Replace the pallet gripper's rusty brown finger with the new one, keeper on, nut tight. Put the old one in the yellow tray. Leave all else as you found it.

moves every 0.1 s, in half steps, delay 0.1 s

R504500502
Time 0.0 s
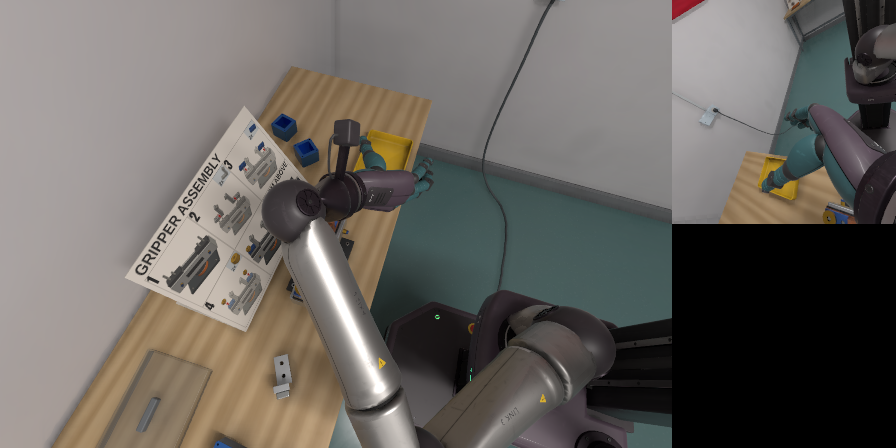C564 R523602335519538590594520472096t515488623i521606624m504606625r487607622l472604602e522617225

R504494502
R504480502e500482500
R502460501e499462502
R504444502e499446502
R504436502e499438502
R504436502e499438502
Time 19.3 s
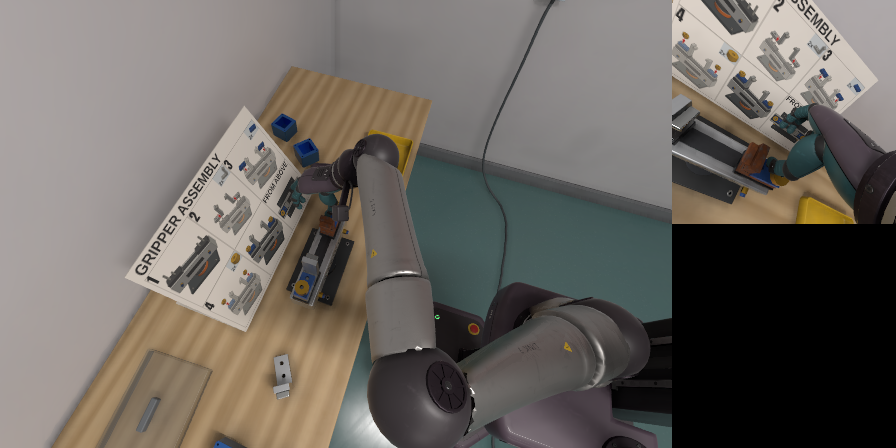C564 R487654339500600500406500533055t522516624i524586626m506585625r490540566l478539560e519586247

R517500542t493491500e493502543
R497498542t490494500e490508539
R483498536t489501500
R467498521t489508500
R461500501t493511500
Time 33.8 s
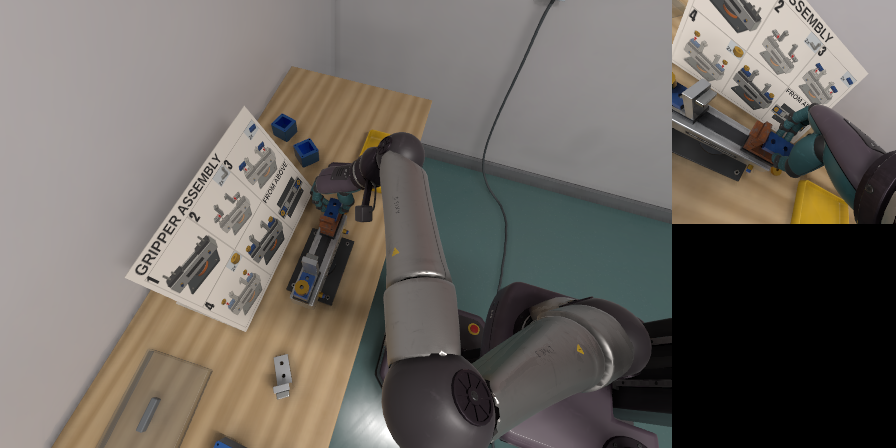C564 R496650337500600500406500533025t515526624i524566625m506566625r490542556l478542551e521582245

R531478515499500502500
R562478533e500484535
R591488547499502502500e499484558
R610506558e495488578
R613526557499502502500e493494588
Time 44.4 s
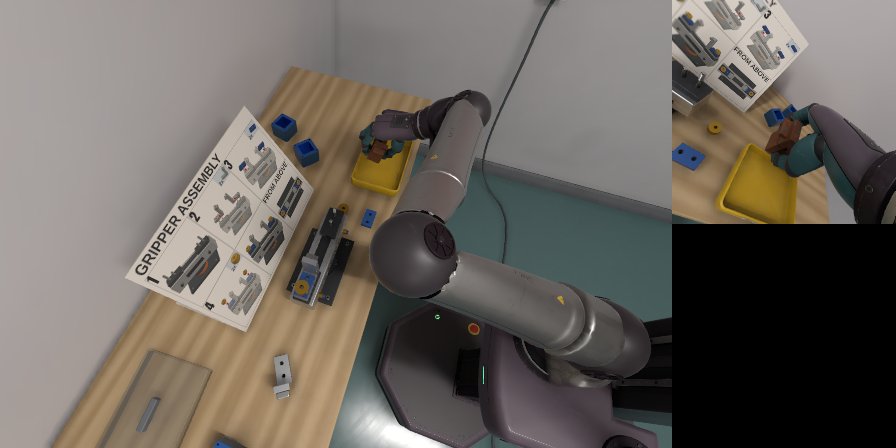C564 R524648376487598516406482530026t516526624i524567626m507567625r490543556l478542551e521584286

R526602535
R513604514
R507590505e492550523
R503570499
R503542499
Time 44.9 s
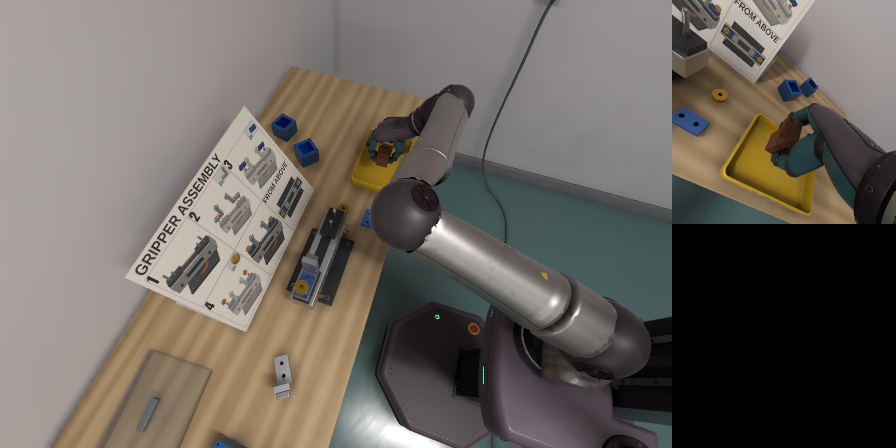C564 R530667384497600502405497532026t516526624i524567626m507567625r490543556l478542551e522595302

hold
hold
hold
hold
hold
hold
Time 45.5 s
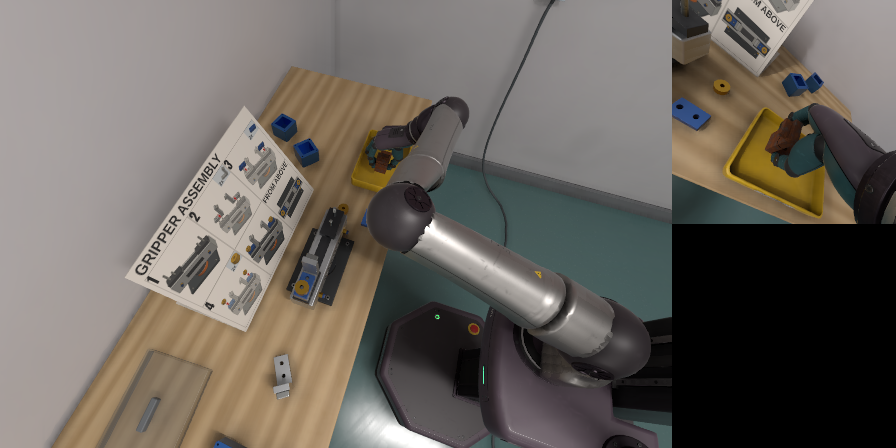C564 R530673384497600502405497532026t516526624i524567626m507567625r490543556l478542551e522598303

R500496496
hold
Rt503538483
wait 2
R501512498498496499500
R501528498498494499500
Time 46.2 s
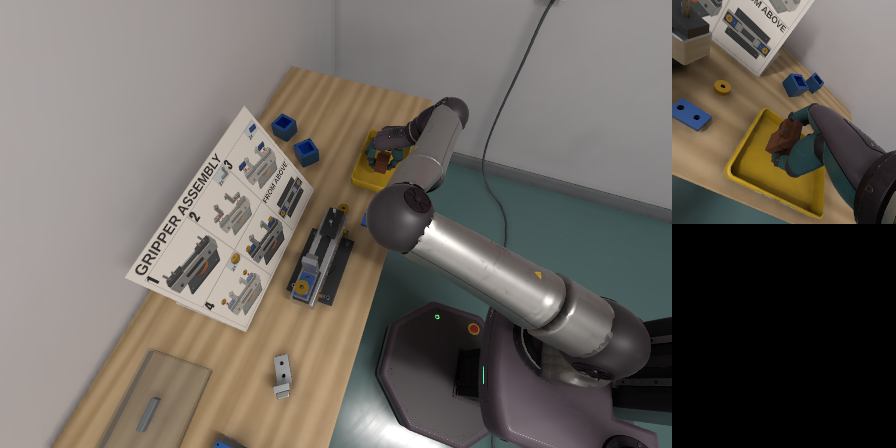C564 R530673384497600502405497532026t515526624i524567626m507567625r490543556l478542551e522598302

R503544499
R503548499500496500500
R503544499
R501536498
R503524499
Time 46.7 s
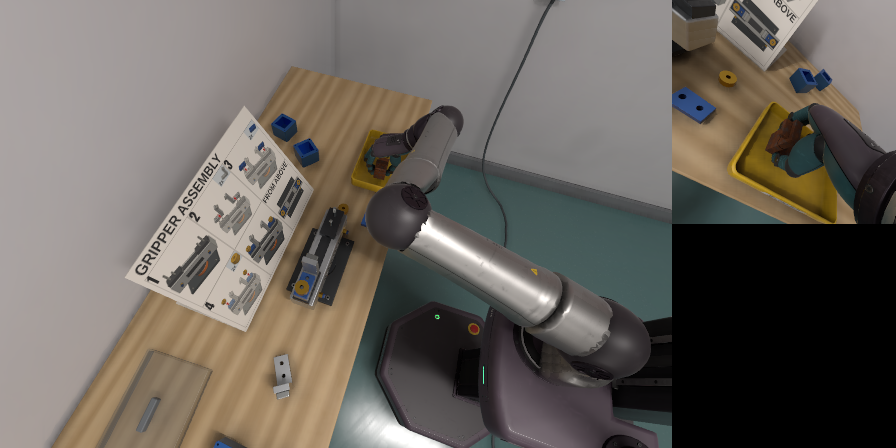C564 R530681384498600501404497529026t515526624i524567626m507567625r490543556l478542551e522602305

hold
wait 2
R501496498
hold
R501498498t503529490i498484495m499486495
Rt501510498i499494499m499495499
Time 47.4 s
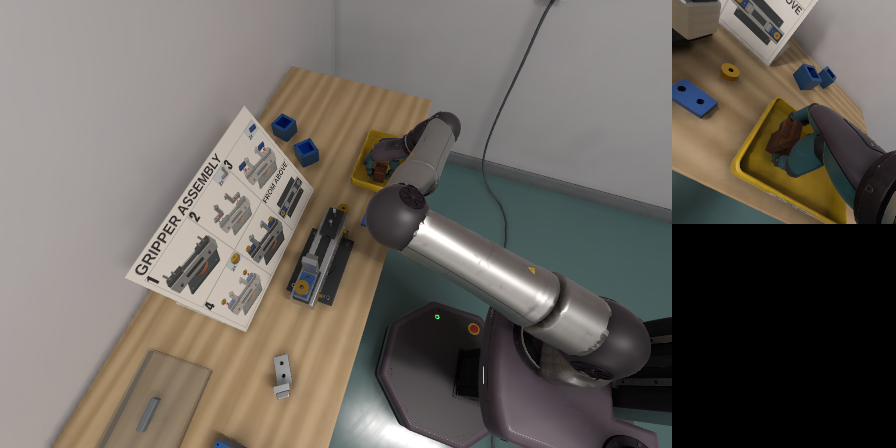C564 R530684384498600501404497529026t515526624i524567626m507567625r490543556l478542551e522604306

Rt500499500i500501500m500501500
Rt500497500i500503500m500503500
Rt500496499i500505499m500505499
Rt500491499i499510499m500511499r500500503l500500503
Rt500493500i499507500m500507500r500499504l500499503
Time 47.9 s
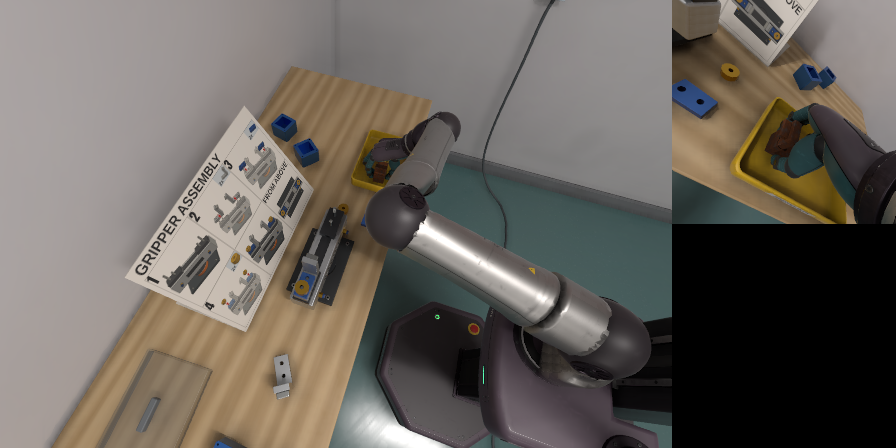C564 R530684384498600501404497529033t515523624i524570626m507570625r490543556l478542551e522604306

Rt500496500m500503500r500498507l501498506
Rr500499504
Rt500501500i500499500m500499500r500501504l500500503
R501494498r500500502l500500502
R503478499r500500502e497496492
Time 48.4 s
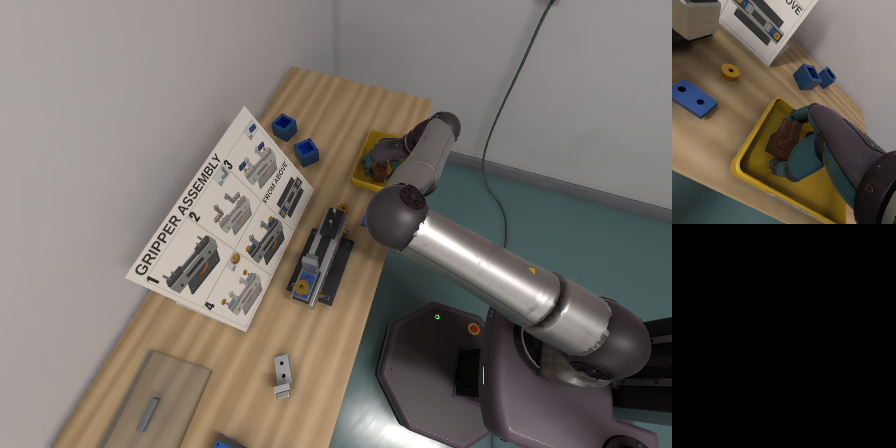C564 R530684384498600501404497529045t515516624i523577626m507576625r490541563l479540557e522604306

R503456499t500501500
R503436499r500499501l501500501
R501424498r500499501
R501418498l500499501
R501412498r500500501
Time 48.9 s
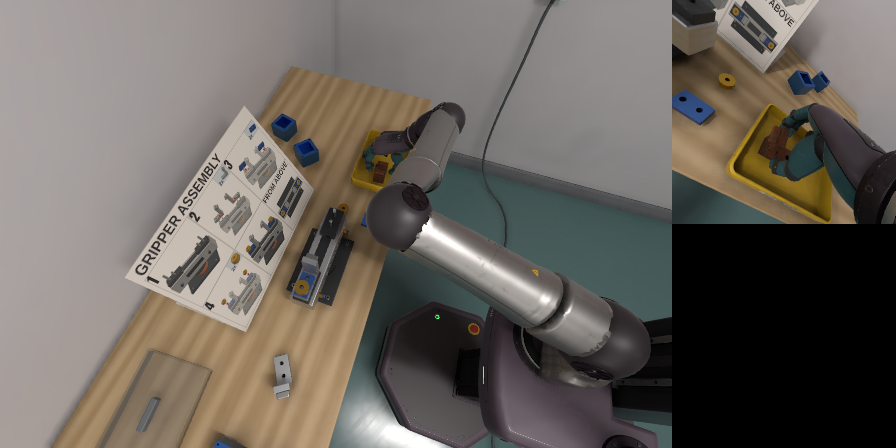C564 R530676384498600502404497529044t515517624i523576626m507576625r490540565l479540559e522600304

R503402499e506456481
R501388498e509452480
R502380496e511450479
R498378488502500501500e512446472
R486392461506496507500e503444447
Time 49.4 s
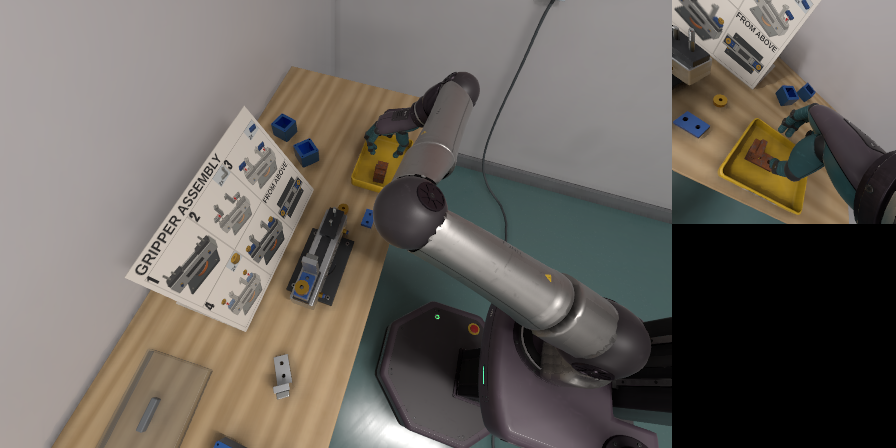C564 R530656384497600502404497529044t515517624i523576626m507576625r490540566l478539560e524590300

R474412428512492512500e496444418
R460442396516488518500e488450386
R450466372522486520500e487458366
R446482362523484523500e488466354
R445488357523484523500e497472349
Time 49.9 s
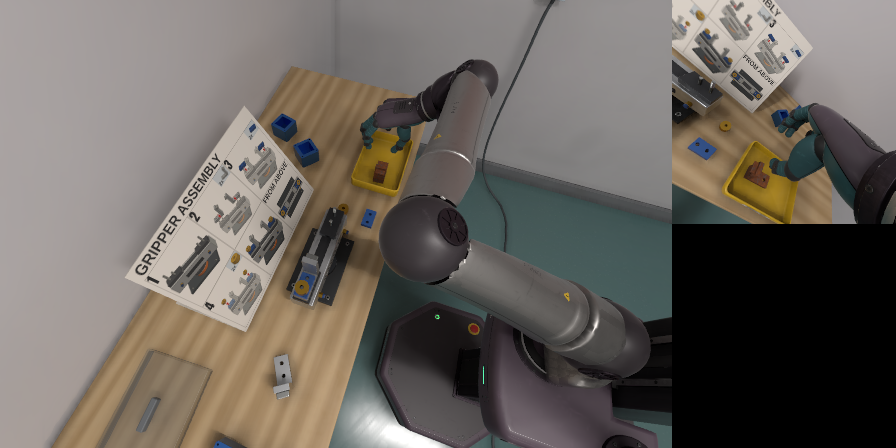C564 R524640371489599510404487523044t515517624i523576626m507576625r490540566l478539560e523580283

R445492357521484522500e506480348
R445494357521484522500e515486348
R445494359517484520500e522492351
R445496359512484518500e531496355
R444496361505482515500e539500362
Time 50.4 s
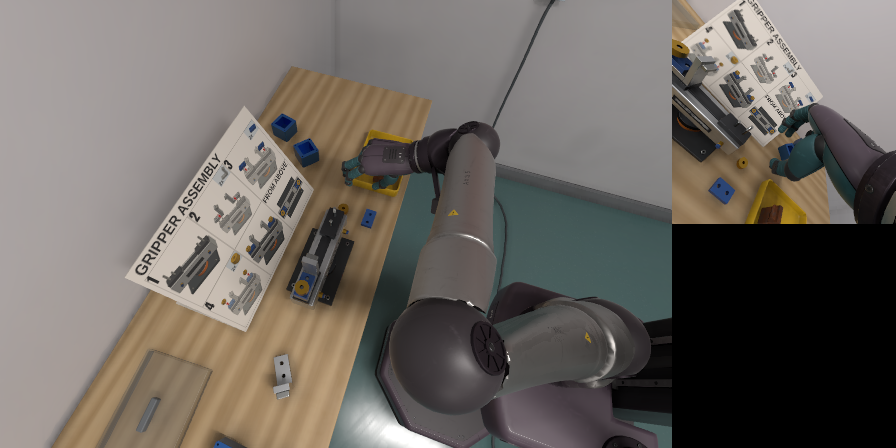C564 R512638343473593523405470509044t515517624i523576626m507576625r490540566l478539560e524576253

R443498363500482511500e549502369
R443498363495480507500e555504376
R442500365491482505500e562506381
R440500364491482501500e568508386
R440500364491482496500e574512392
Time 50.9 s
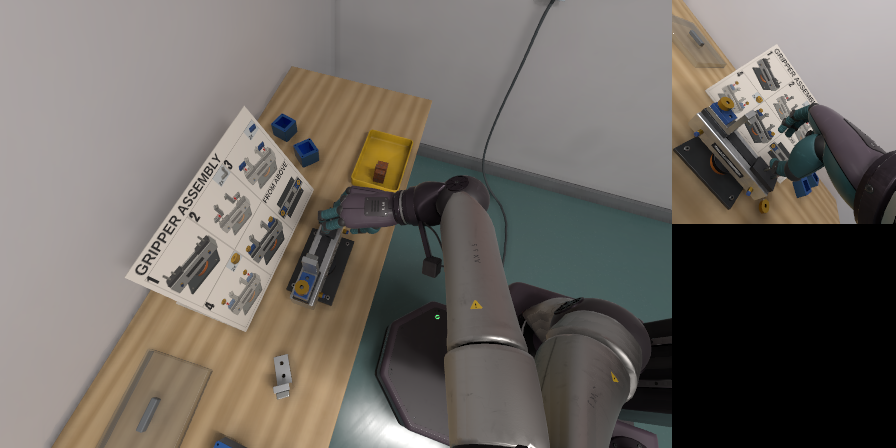C564 R499637315463591519407463498044t515517624i523576626m507576625r490540566l478539560e533576226

R439502363491482490500e577518396
R439502363491482485500e577520407
R439504363492482479500e576520419
R436504364492484473500e570518432
R436504364492484468500e560516445
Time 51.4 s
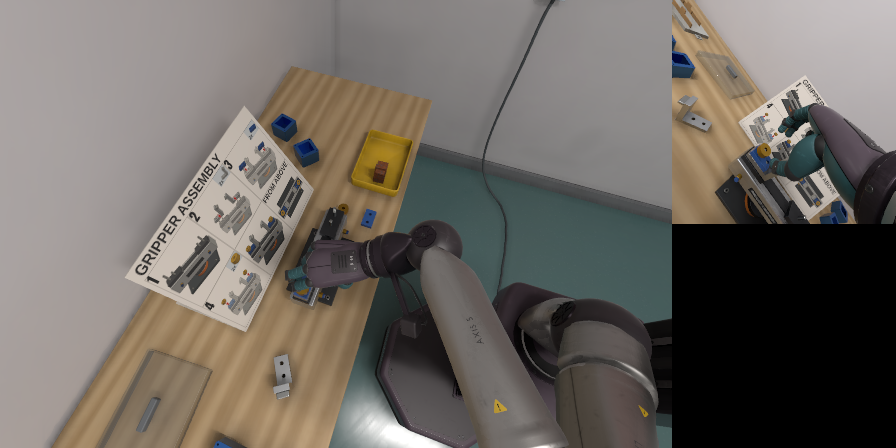C564 R487638287468594510405469488044t515517624i523576626m507576625r490540566l478539560e548579206

R436506364492484468500e547516457
R438512365492484468500e531518468
R439522372493484471500e517522475
R450550394493488475500e502532481
R465578420494490482500e489542485
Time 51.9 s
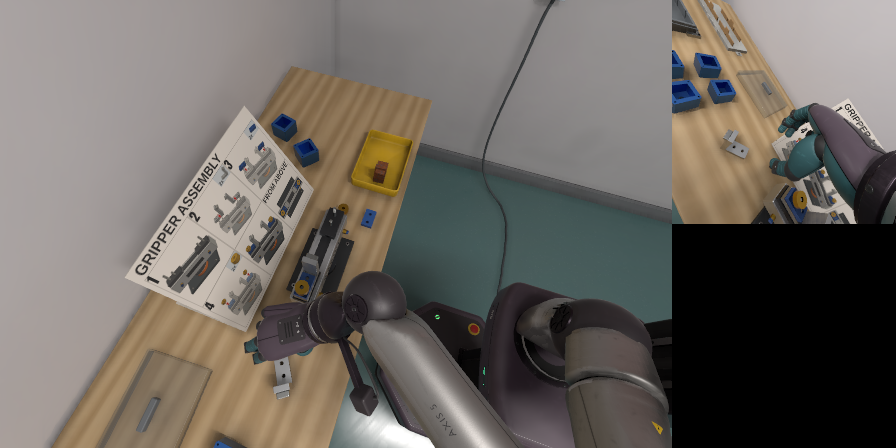C564 R474641260489599502403490479044t515517624i523576626m507576625r490540566l478539560e556583197

R479600452496494490500
R492604477
R499592493
R503574499500500500500
R504546502
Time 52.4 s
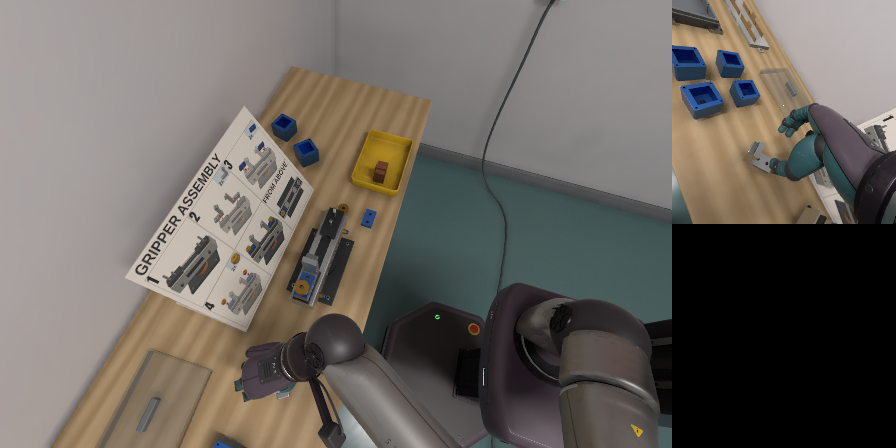C564 R469659249498600499403498474044t515517624i523576626m507576625r490540566l478539560e553591195

hold
hold
hold
hold
hold
hold
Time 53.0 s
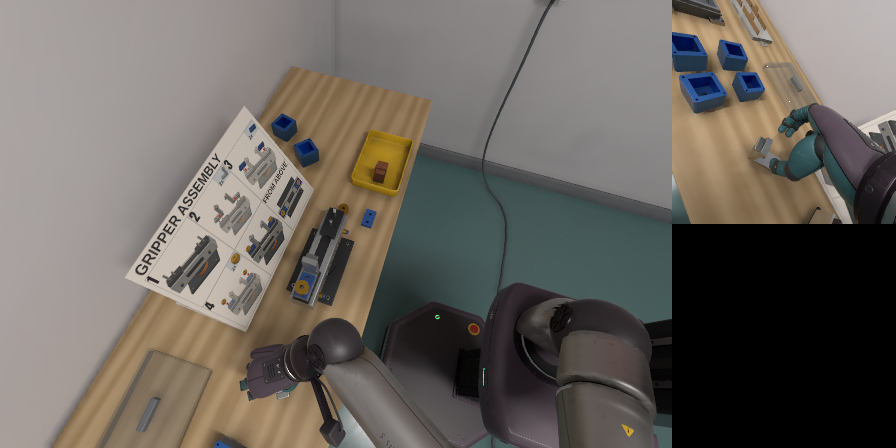C564 R470665249498600499403498475044t515517624i523576626m507576625r490540566l478539560e552593195

hold
R503498503
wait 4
R504522502e496520494
R504544502500502500500e492532494
R504568502e485546494
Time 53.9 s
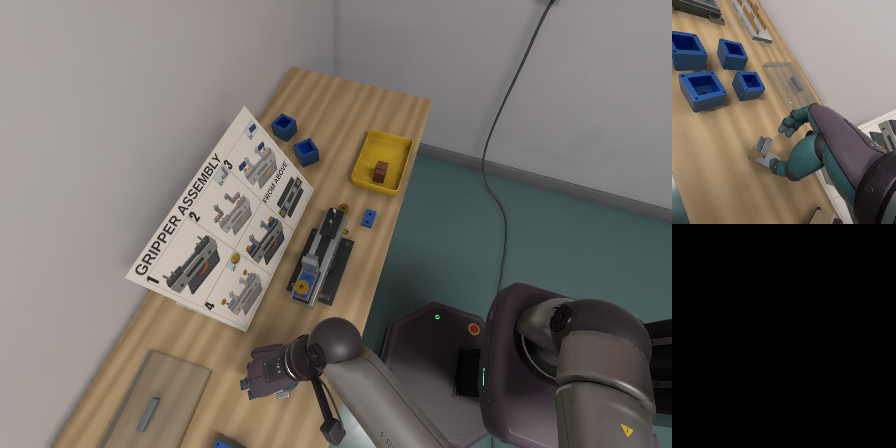C564 R470666249498600499403497475044t515517624i523576626m507576625r490540566l478539560e552594195

R504578502
R504580502500502500500
R504572502
R504560502
R504546502e493534495
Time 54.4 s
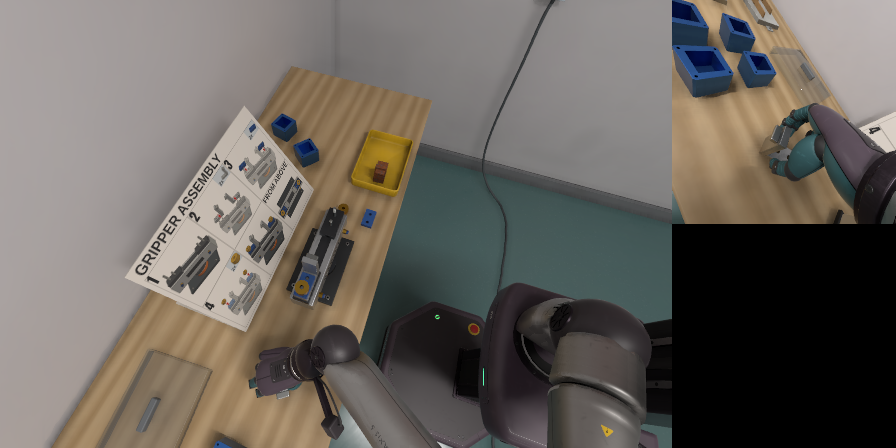C564 R470681249498600499403498476044t515517624i523576626m507576625r490540566l478539560e549602194

R504528502e498522495
hold
hold
R502500501
hold
hold
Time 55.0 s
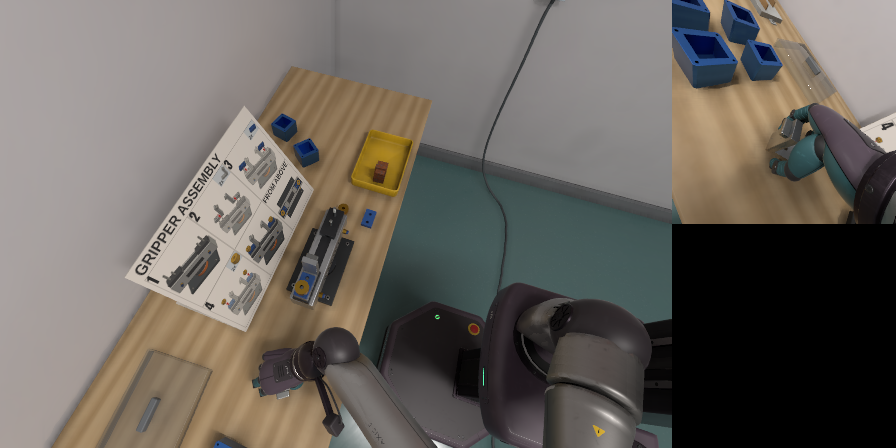C564 R470686249498600499403498476044t515517624i523576626m507576625r490540566l478539560e548606194

Rt500505500i500495500m500496500
hold
Ri500495500m500496500
Rt500504500i500494500m500496500
Ri500494500m500496500
Rt500504500i500494500m500496500
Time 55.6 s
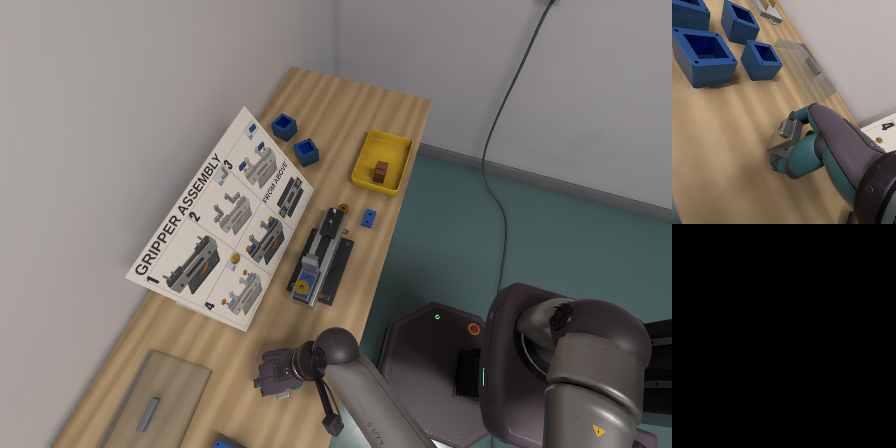C564 R470686249498600499403498476033t515522624i523569626m507571625r490540566l478539560e547606194

Rt500504500i500499499m500496500
Rt500499500m500496500
Rt500507498i500494498m500497499
Rt502521494i498486497m499491496r500500497l501501498
Rt504535487i498480494m499485493
Rt504538485i497479493m499483493r500500497l501501497
Ri497479493r500500497l501500497
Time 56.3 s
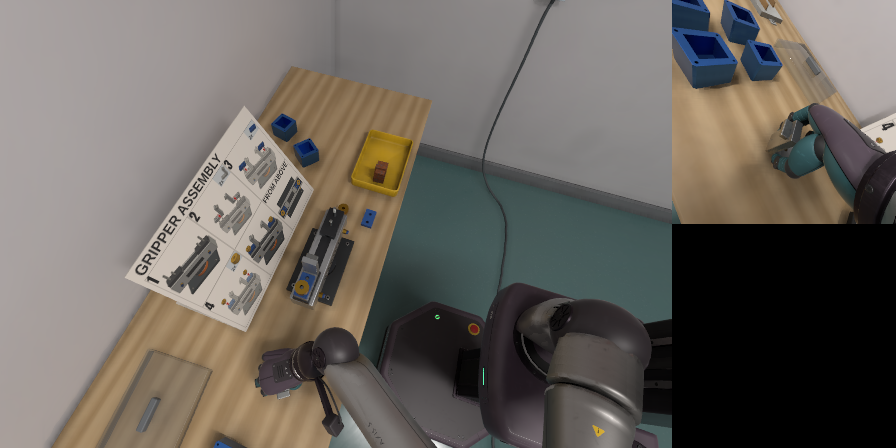C564 R470686249498600499403498476027t515525624i524566625m506567625r490540564l479539558e547606194

R502496501
R502492501m499483493r500500497l500500498
R502486501r500500497l500500498
R501478503
R502468501t505537484r500501497l500501498
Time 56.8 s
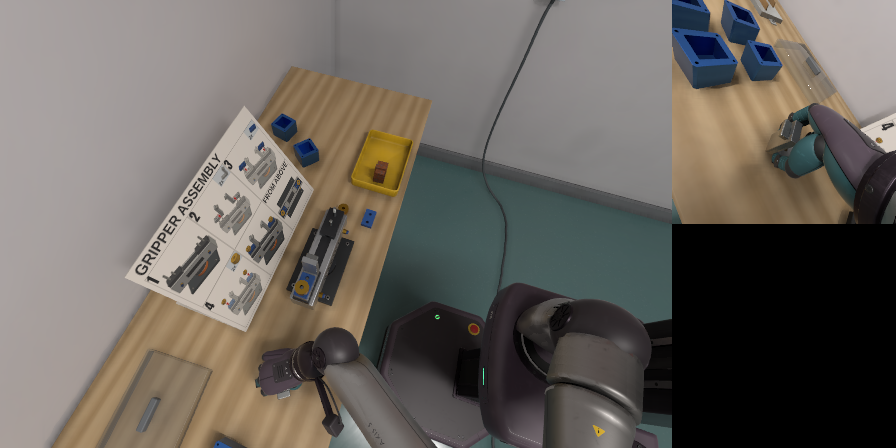C564 R470685249498600499403498476026t515525624i523566626m506566625r490540560l479540555e548606194

R502460501
R502452501e512478498
R502456501r500501498l500501498
hold
R504484502
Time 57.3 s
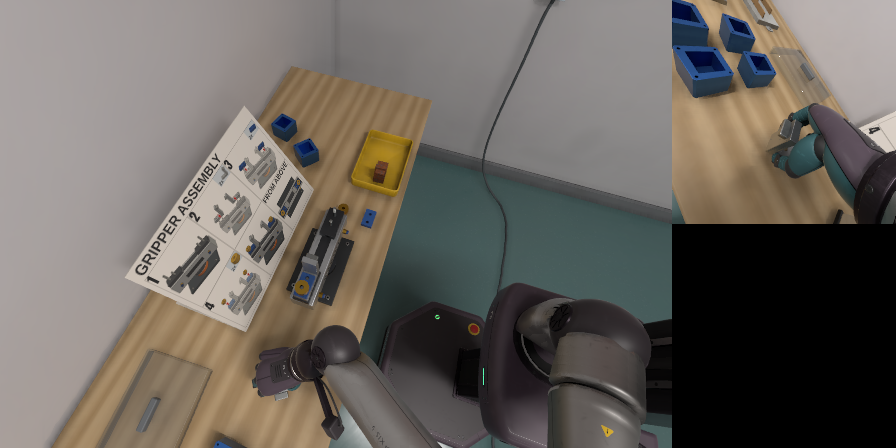C564 R470679249498600499403498476026t515526624i523566626m506567625r490541557l478541552e549602194

Rr500502499
hold
hold
R502472501
R502444501
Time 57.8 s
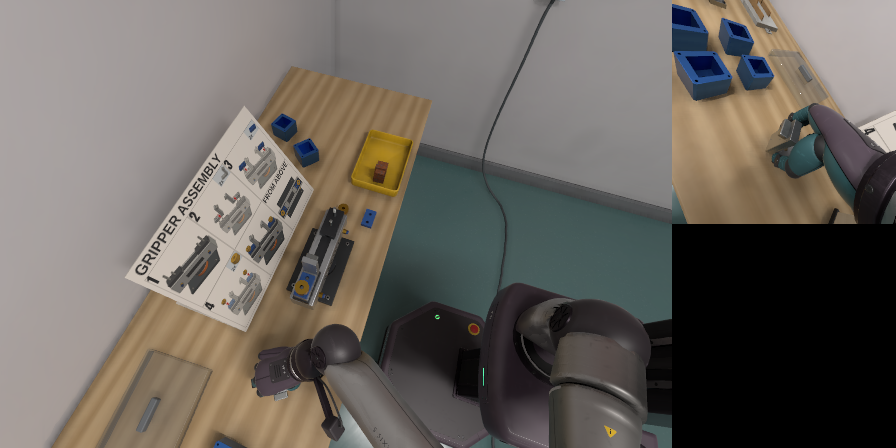C564 R470677249498600499403498476026t515526624i523566626m506567625r490543555l478541551e549601194

R502412501e521454502
R504392502e524448504
R501378503
R503372503
R504370506501502503500e532444507
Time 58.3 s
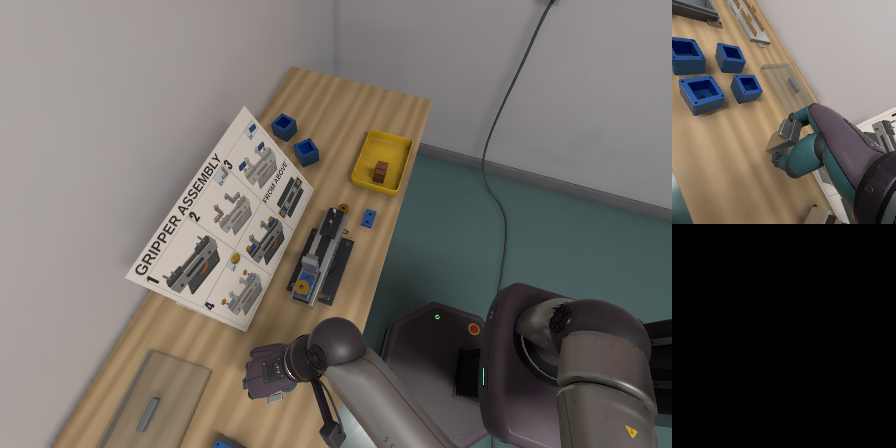C564 R470659249498600499403498476026t515526624i523566626m506567625r490543555l478541551e553593195

R508374512500502504500e529450508
R518388540499508517500
R529408575500516530500
R543438609501522544500e513472510
R549462630502528551500e495486511
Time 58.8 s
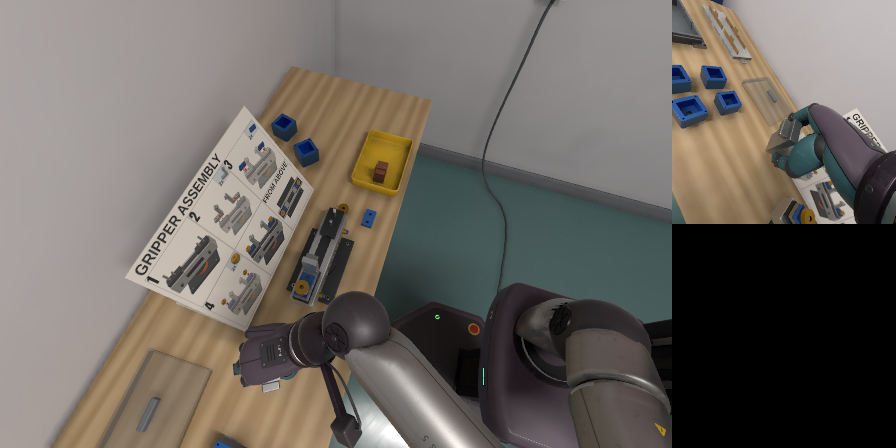C564 R472637256487599500403487481026t515526624i523566626m506567625r490543555l478541551e559582197

R553478642503530549500e472494519
R553486646504532543500e454496532
R553490646503532529500e440496544
R550494647504532517500e430494557
R549498647500532500500e426488571
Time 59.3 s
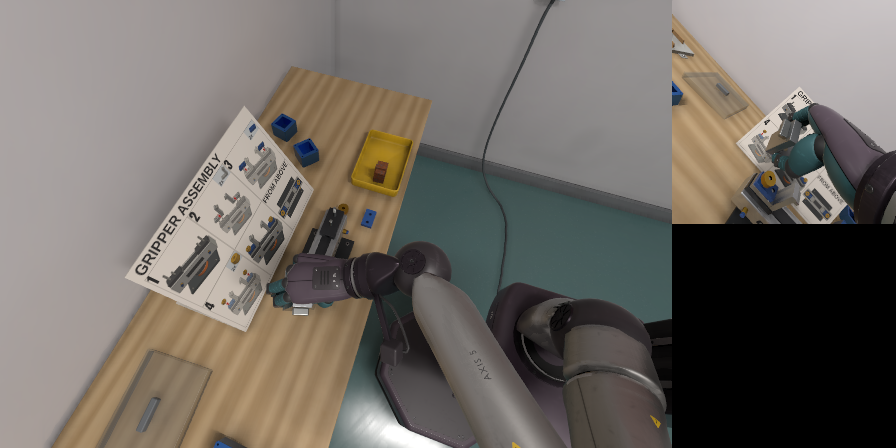C564 R480633284460591507408460500026t515526624i523566626m506567625r490543555l478541551e553580201

R544500647495530487500e425480585
R541502648488530471500e425476601
R541506650482530462500e425476616
R541510650476530453500e423486626
R539520643476528453500
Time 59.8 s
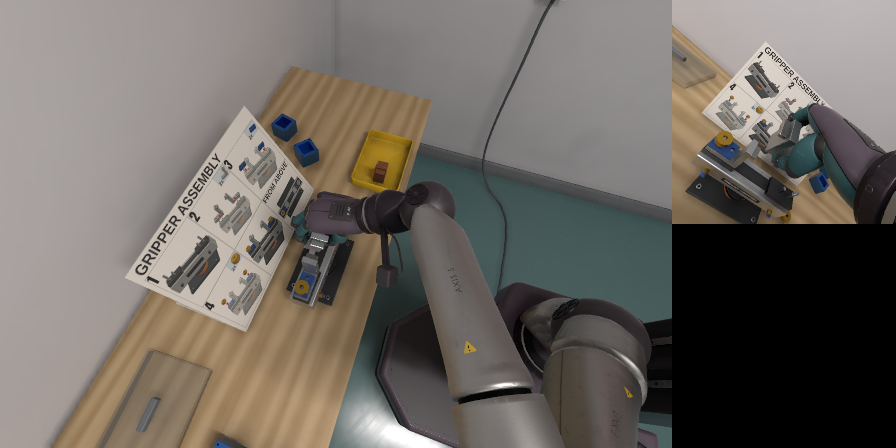C564 R489635313475596508406474521026t515526624i523566626m506567625r490543555l478541551e538576219

R531544611482522462500
R521568572487516475500
R514574534
R507562514
R505538504
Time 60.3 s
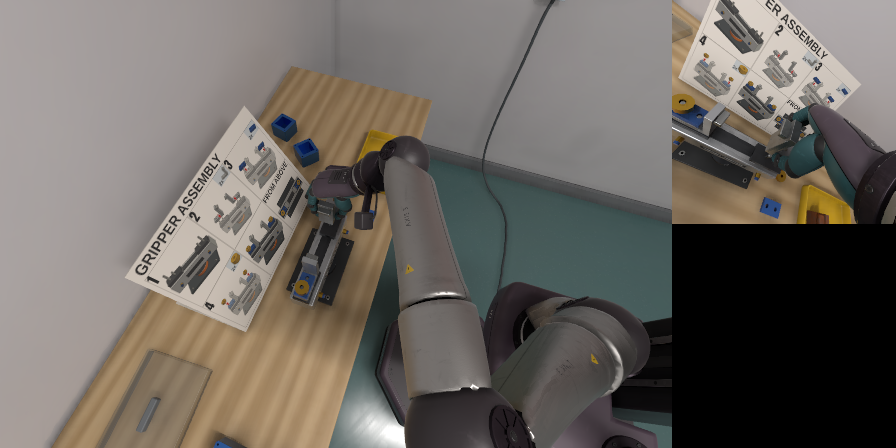C564 R494646331496600499406497535026t515526624i523566626m506567625r490543555l478541551e526578239

hold
hold
hold
hold
R502502501500498500500
R500506500
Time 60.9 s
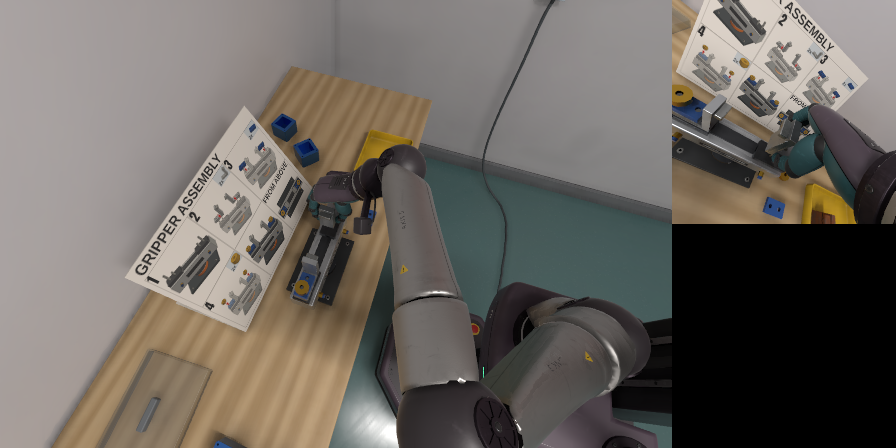C564 R494650331496600499406497535026t515526624i523566626m506567625r490543555l478541551e524580240

R502510501
R502510501
R502510501e492512499
R502508501
R502506501
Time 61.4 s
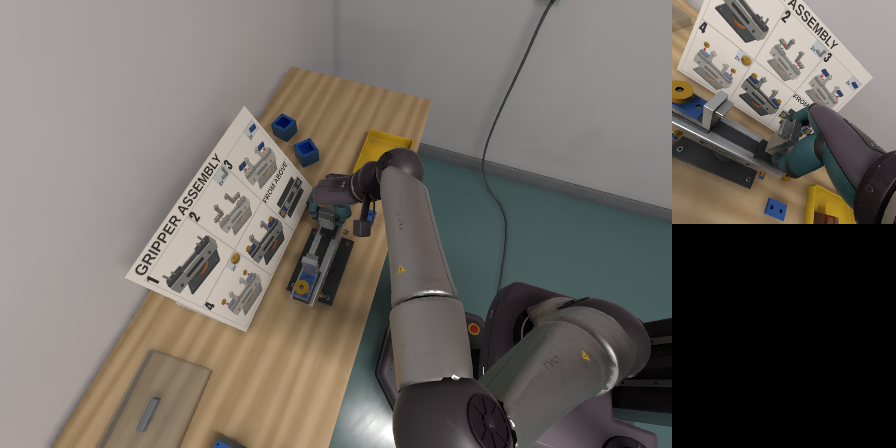C564 R494652331497600499406497534026t515526624i523566626m506567625r490543555l478541551e524581240

hold
hold
hold
R504502502
R504508502498500499500
R504512502
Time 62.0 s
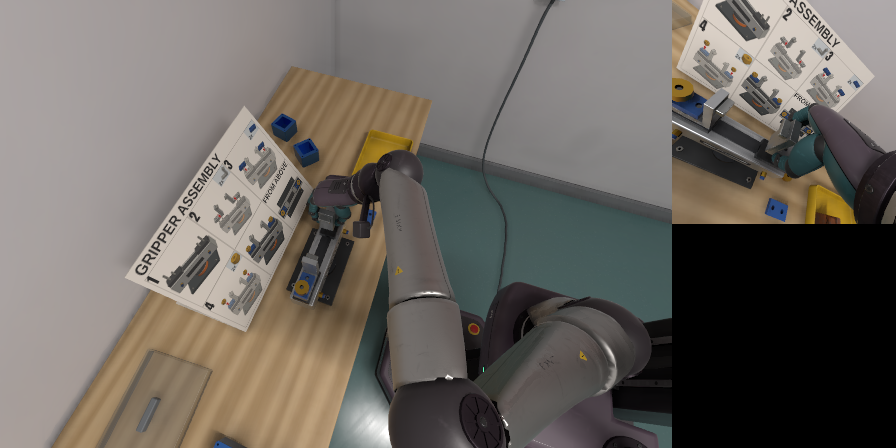C564 R494653331497600499406497534026t515526624i523566626m506567625r490543555l478541551e523582240

R504512502
R503508499
R503506499
R500502500
R501500503
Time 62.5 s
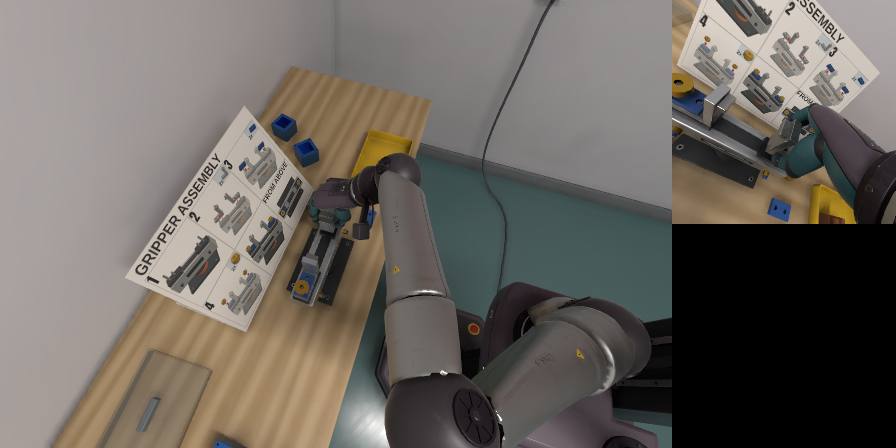C564 R494656331497600498406498534026t515526624i523566626m506567625r490543555l478541551e522583241

hold
R506498502
R506498501
R507498499
R503498497
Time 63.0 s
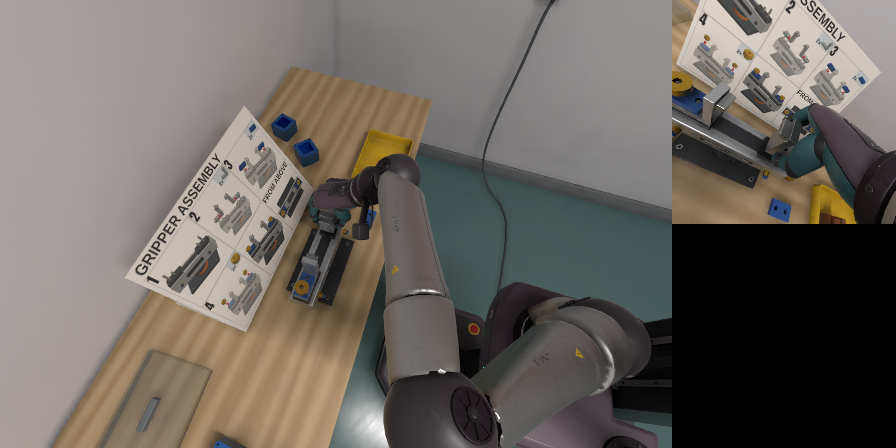C564 R494656331497600498406498534026t515526624i523566626m506567625r490543555l478541551e522583241

hold
R502498501
R503500503
R500500504
R501498503
R502498501
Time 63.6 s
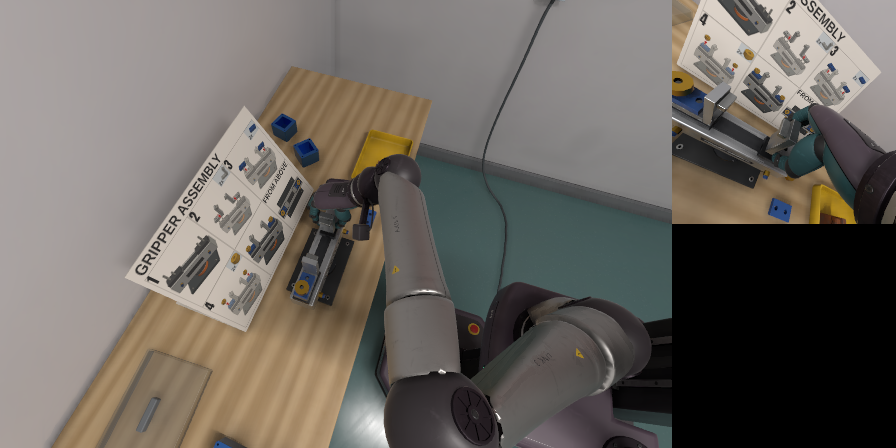C564 R494657331497600498406498534026t515526624i523566626m506567625r490543555l478541551e522583241

R505496498
R505498498
R503498499
hold
R502498501
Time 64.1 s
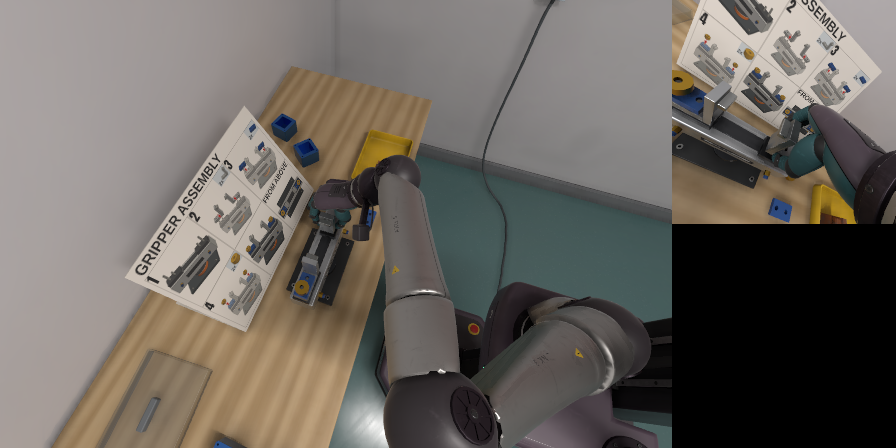C564 R494657331497600498406498534026t515526624i523566626m506567625r490543555l478541551e522583241

hold
hold
hold
R504502502
R504506502
R504512500
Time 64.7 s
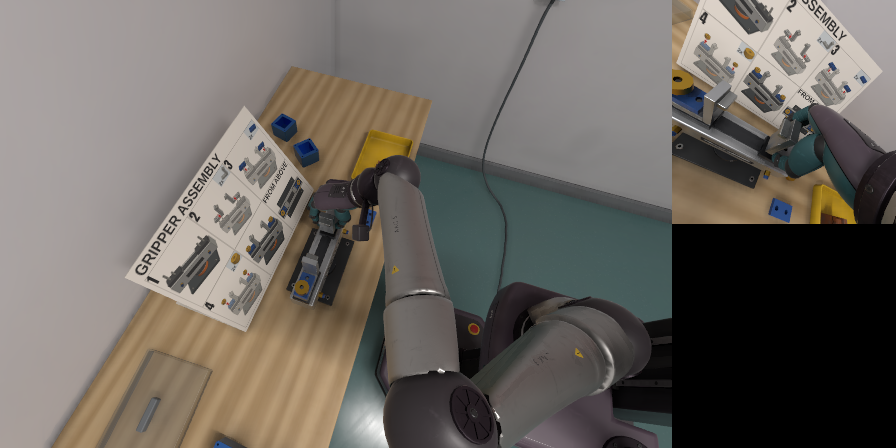C564 R494657331497600498406498534026t515526624i523566626m506567625r490543555l478541551e522583241

R504514500
R504514500m499482492
R504512502500502500500
R504508502
hold
